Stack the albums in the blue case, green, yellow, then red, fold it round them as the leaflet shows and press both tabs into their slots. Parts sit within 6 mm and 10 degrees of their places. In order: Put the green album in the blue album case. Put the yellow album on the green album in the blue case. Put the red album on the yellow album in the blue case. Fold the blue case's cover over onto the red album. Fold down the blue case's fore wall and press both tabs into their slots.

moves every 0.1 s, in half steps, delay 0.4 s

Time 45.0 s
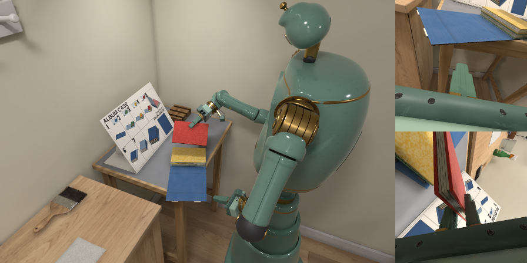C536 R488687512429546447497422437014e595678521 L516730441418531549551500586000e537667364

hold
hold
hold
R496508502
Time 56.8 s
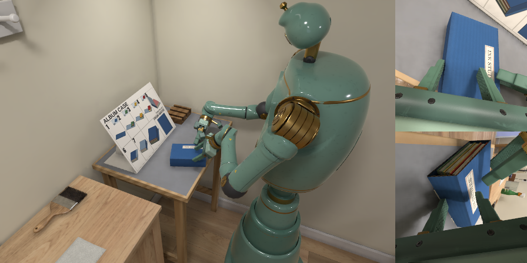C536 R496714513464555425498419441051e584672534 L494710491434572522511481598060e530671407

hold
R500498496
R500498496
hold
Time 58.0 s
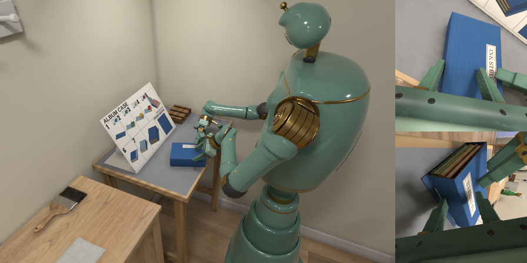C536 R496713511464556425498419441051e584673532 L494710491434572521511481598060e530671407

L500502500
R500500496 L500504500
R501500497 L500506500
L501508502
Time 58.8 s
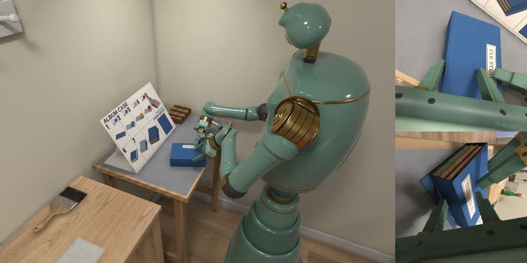C536 R496713510464556425498419441051e584673531 L494711491434572522511481597060e530671406

hold
R499496498 L499502498
R500494500 L499498498
L500496500
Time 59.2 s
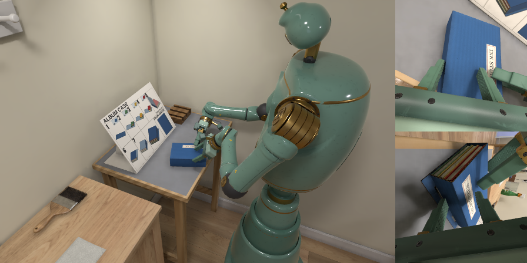C536 R496714510464556425498419441051e584673531 L494711491433571522511480597061e530671407

R500498500
hold
hold
R501498502
R502498504
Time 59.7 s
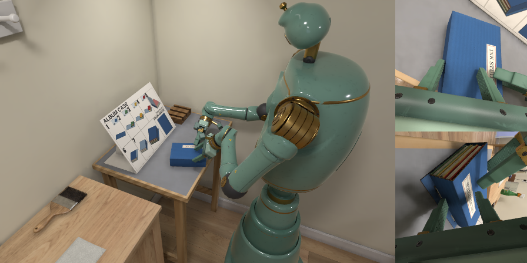C536 R496713510464555425498419441051e584673532 L494710491434572522511481597060e530672406

R501500502 L500500500
L500502500
hold
R501500497
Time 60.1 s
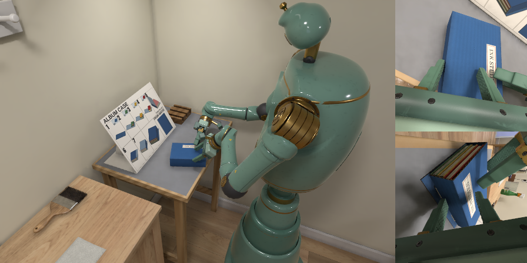C536 R496713511464555425498419441051e584673532 L494710491434572522511481598060e530671407

R500500496
hold
R500500496
L501502502
L501504502
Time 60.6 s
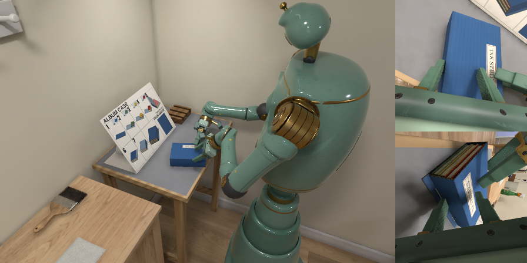C536 R496713511464555425498419441051e584673532 L494710491434572522512481597060e530671407

R501500497 L501506502
R499500498 L502508499
R500502500 L502510499
hold
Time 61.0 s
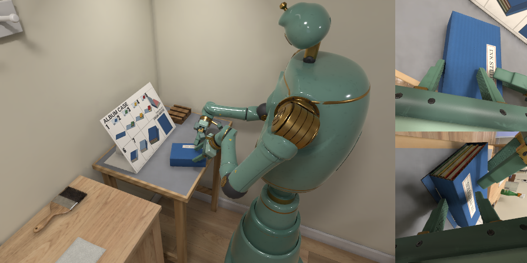C536 R496713510464555425498419441051e584673532 L494711491434572522512481598060e530671407

hold
hold
R503496505
R504492513
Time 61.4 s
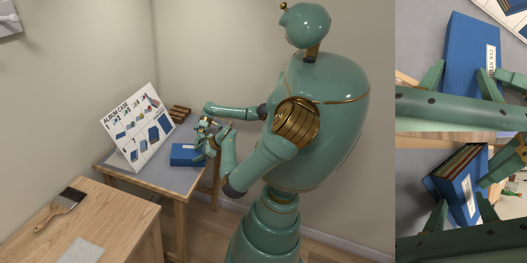C536 R496714510464555425498419441051e584673532 L494711491433571522511480597061e530671406

R510486520 L501502497
R515476522500500500507 L502494495
R525462528 L505482491
R530448534500500500512 L507468488498500501506
R533442540 L516452479
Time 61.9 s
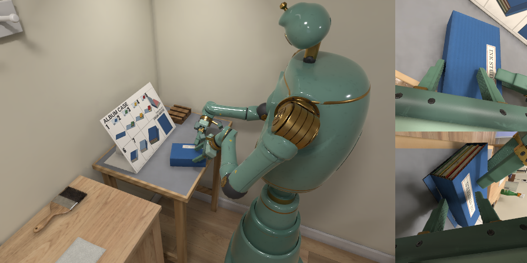C536 R496713512464555425498419441051e585673532 L494711491433571523511480597060e530672406

R530442539498500501504 L525442470500500500509e515508480
R524452531 L532438465e521510479
R517466521 L532438465500498500503e528512484
R510482511 L526452472
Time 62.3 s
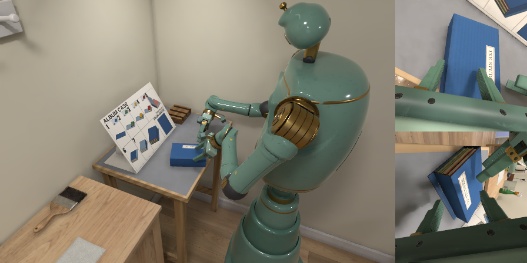C536 R501705518464556425498419441066e590672538 L495708490434572522512481597063e531672405

L519466480
R500500500 L511482490498500501500
hold
hold
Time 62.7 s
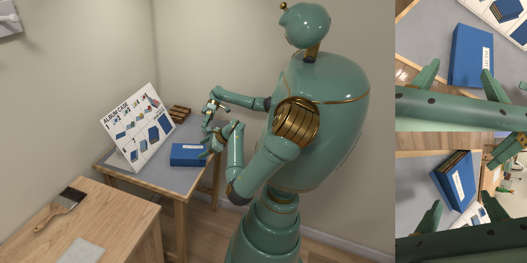C536 R506696524463555425498419441070e595670545 L502695483434572522512480597075e535674401

hold
hold
hold
hold
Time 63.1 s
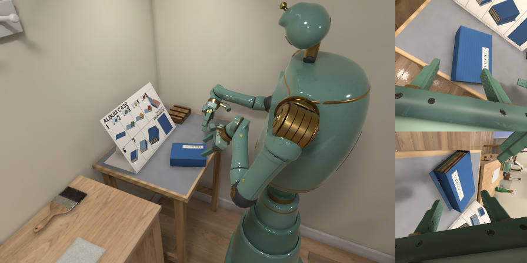C536 R506695525463555425498419441070e595670545 L504690480434572522512481597075e538675400

hold
hold
hold
hold
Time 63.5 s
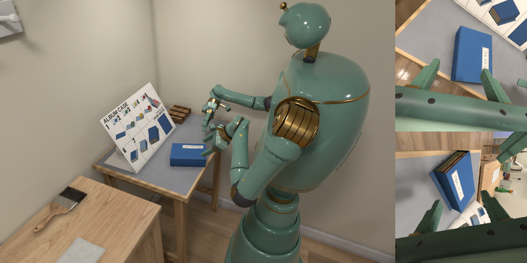C536 R506695525463555425498419441070e595670545 L504691480434572522511481598075e538675400

hold
hold
hold
hold
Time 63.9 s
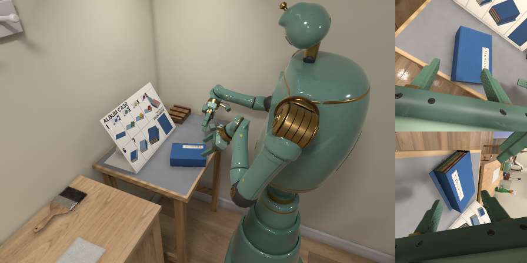C536 R506695525463555425498419441070e595670545 L504691480434572522511481598075e538675400

done
